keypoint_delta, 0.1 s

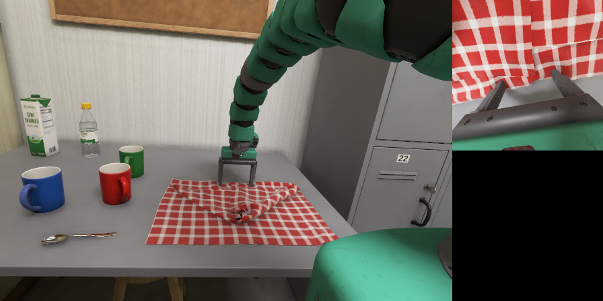R 60 348 733, 0 100 0, -100 0 -8, 96. Camera 362, 2 31 95, 100 -8 0

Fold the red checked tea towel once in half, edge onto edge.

R500501500505501499496501499
